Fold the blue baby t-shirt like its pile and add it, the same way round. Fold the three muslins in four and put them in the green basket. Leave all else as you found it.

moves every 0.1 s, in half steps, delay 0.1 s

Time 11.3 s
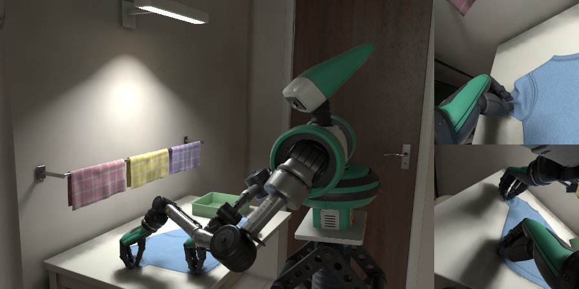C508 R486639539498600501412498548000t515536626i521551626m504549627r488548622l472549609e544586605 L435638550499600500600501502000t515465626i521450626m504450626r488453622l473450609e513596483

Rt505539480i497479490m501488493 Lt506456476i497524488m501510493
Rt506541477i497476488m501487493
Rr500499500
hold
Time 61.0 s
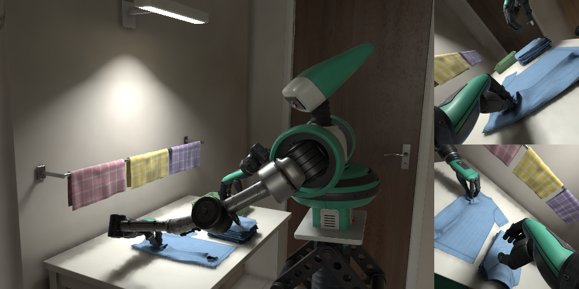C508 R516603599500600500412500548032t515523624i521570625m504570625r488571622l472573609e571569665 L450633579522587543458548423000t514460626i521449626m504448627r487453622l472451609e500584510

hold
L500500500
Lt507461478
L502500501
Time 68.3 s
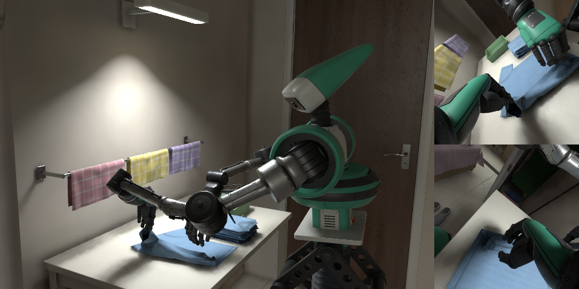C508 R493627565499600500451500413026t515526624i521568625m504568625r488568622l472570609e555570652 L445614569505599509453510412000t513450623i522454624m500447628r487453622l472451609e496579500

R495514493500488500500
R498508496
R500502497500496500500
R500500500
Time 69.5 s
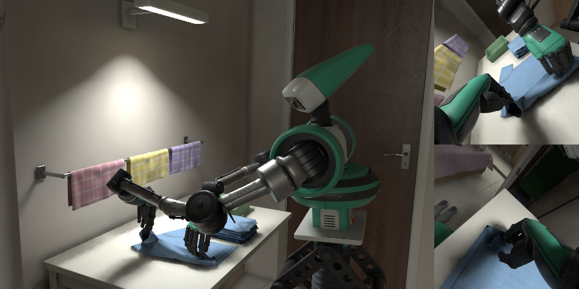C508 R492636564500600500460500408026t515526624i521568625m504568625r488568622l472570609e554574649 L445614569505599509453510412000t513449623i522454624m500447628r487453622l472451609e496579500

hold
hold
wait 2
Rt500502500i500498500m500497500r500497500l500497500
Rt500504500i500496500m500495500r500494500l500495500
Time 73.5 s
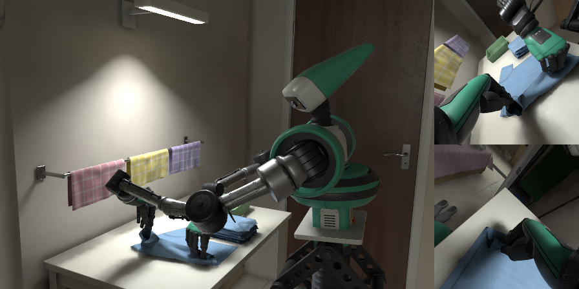C508 R492636563500600501459501409000t514540625i522552626m502548626r488547621l472548609e553573647 L444614568506599511453512413000t513449623i522454624m500447628r487453622l472451609e496578499

R493476481508502497500 L492502479505500497500
R491478476508504497500 L490502478507500495500
R491480474508504497500 L490504478508500497500
R490480472510502495500 L490506478508500497500
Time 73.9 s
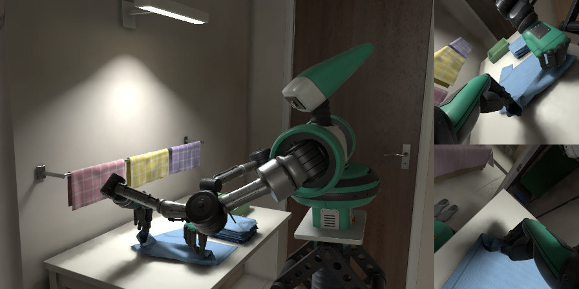C508 R491632559502600506458506410000t514540625i522552626m502548626r488547621l472548609e549571644 L442615564508599514453516413000t513449623i522454624m500447628r487453622l472451609e496578498

R488480468510502495500 L491508476510500495500
R486482467510502495500 L492508479507500495500
R490488478 L495506488504500498500
L498500496
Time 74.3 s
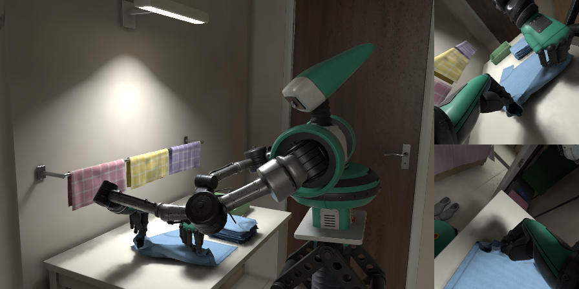C508 R488628553506599512457514411000t514540625i522552626m502548626r488547621l472548609e543568637 L440616560511597520454523414000t513449623i522454624m500447628r487453622l472451609e496578497

L500500500500500500500
hold
hold
hold
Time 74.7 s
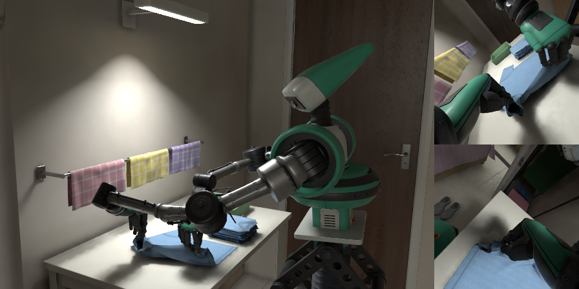C508 R488628552507599513457515411000t514540625i522552626m502548626r488547621l472548609e542568635 L440617559511597521454524414000t513449623i522454624m500447628r487453622l472451609e496578497

hold
hold
hold
hold
hold
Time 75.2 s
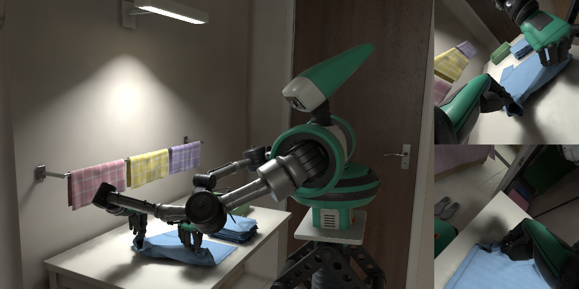C508 R488628552507599513457515411000t514540625i522552626m502548626r488547621l472548609e542568635 L440617559511597521454524414000t513449623i522454624m500447628r487453622l472451609e496578497

hold
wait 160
R498500493504500498500 L498502493502498501500
R498500485505500497500 L496504486502496504500
R494502476508500497500 L494508479503496505500
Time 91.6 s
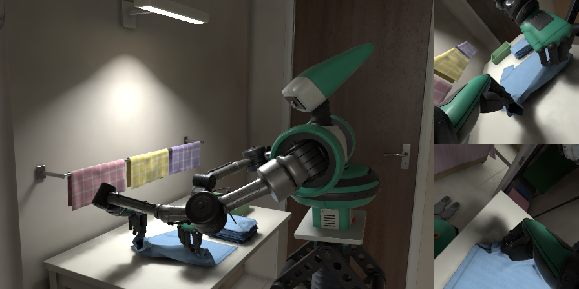C508 R487628551508599515457517411000t514540625i522552626m502548626r488547621l472548609e541568633 L439617558509597522455524414000t513449623i522454624m500447628r487453622l472451609e496579496

R493502475510502495500 L493510478503494505500
R491504474511502494500 L491514476503492505500
R492504472512500495500 L491516476505492507500
R492506472514500493500 L493518475506492505500
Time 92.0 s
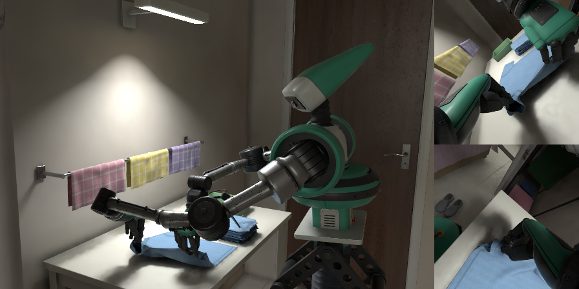C508 R486629547512597521457524413000t514540625i522552626m502548626r488547621l472548609e538567627 L438619554505597524458524413000t513449623i522454624m500447628r487453622l472451609e498580493

R493506475514502493500 L493520475506492505500
R493508478514502493500 L493520475508492507500
R494510479514502496500 L494524479509494505500
R493514481514502496500 L496524480510494504500
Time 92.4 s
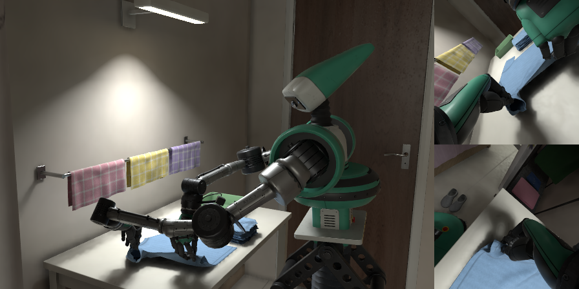C508 R484630541517593532458536417000t514541624i522552626m502548626r488547621l472548609e534565613 L436624549499595530462528412000t513449623i522454624m500447628r487453622l472451609e501584487

R493516483512502495500 L496524483510494501500
R496514486512502495500 L496522483510494501500
R496514489511502496500e503508460 L496520489510496501500
R498512493508502497500e504510469 L498520490507496501500
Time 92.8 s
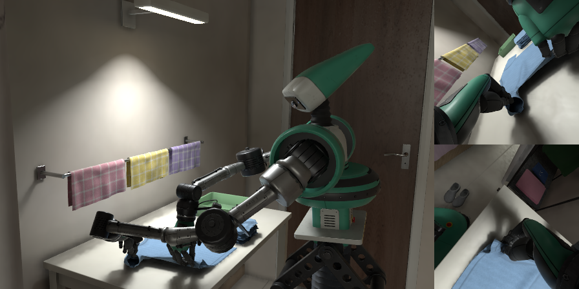C508 R483633539521589540458545421000t514541624i522552626m502548626r488547621l472548609e534565603 L434629546497593537465534413000t513449623i522454624m500447628r487453622l472451609e503586486

R500510494505500497500 L500516494506496500500
R500504497503500500500
L501502498503500500500
hold
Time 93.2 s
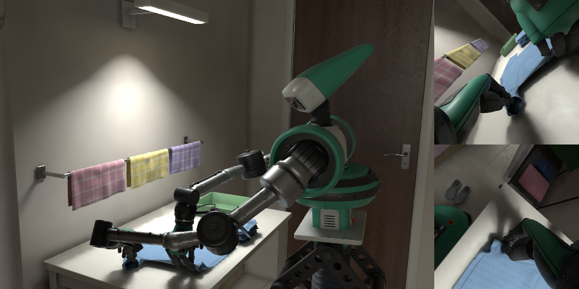C508 R483635538523588542458548423000t514541624i522552626m502548626r488547621l472548609e534566599 L434631545497592540467537413000t513449623i522454624m500447628r487453622l472451609e504587486

L500500500
hold
hold
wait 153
R502496501499500502500 L502488507496502502500
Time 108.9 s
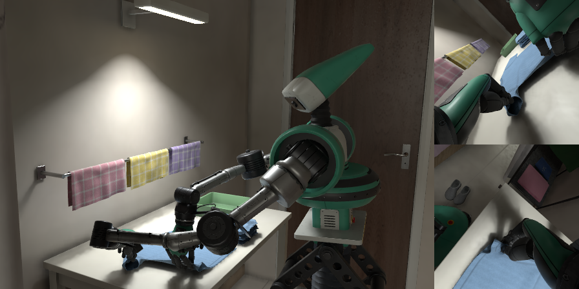C508 R483635538522588542458547423000t514541624i522552626m502548626r488547621l472548609e534566600 L434631545497591540467537413000t513449623i522454624m500447628r487453622l472451609e504587486

R503492505495500503500 L507474514490504502500
R503490508492500503500 L507466519487506502500
R505490510490500505500 L508464521487506502500
R505490510490500505500 L509464524486506501500
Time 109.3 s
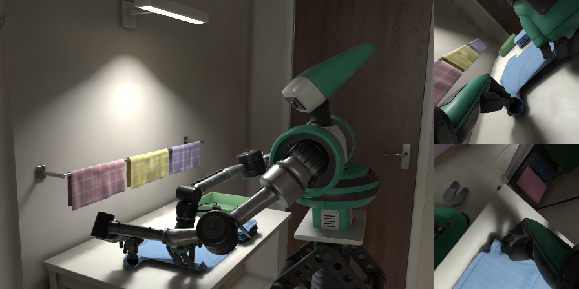C508 R483633539520590538457543421000t514541624i522552626m502548626r488547621l472548609e534566606 L435626548496594534463531412000t513449623i522454624m500447628r487453622l472451609e503586485

R505490510489500506500 L510466528485506502500
R505490510486500507500 L512470532482506503500
R506490511486500507500 L514472533480506501500
R508490515486500507500 L517474536480506501500
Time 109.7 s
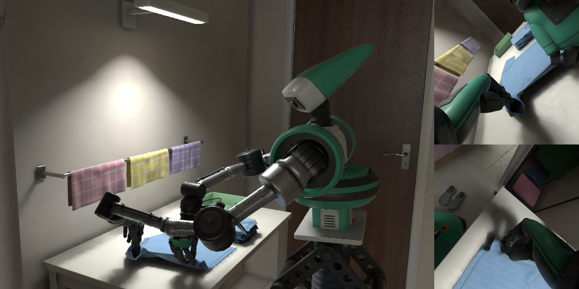C508 R484632540516593532455535418000t514541624i522552626m502548626r488547621l472548609e535567612 L437621552496597525460521411000t513449623i522454624m500447628r487453622l472451609e501584487

R508492515483500507500 L517474539479506500500
R508494515482500508500 L520476541476506500500e480476525
R510494516482500508500 L520478544475504502500
R510492519481500510500 L520482544475504502500
